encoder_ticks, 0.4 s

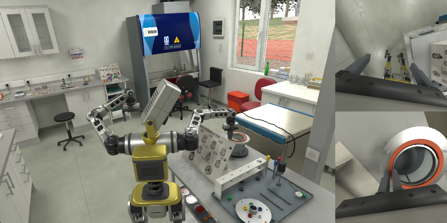R joints 95 12 103 60 79 80 101, 455 -564 150, 1 -1 -100, 16 -99 1, 9. L joints 107 39 -74 98 -71 114 -115, 407 165 373, 0 0 -100, 0 -100 0, 110. Torso joints 487. Base. Camera -976 -141 1004, 92 3 -39, 1 -100 -7
3129,2180,3216,2727,2947,2961,3199,9,3271,2491,1206,3166,1239,3344,744,110,487,0,0,2048

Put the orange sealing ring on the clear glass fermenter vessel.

3128,2180,3217,2729,2948,2959,3198,20,3271,2491,1206,3166,1239,3344,744,110,487,0,0,2048
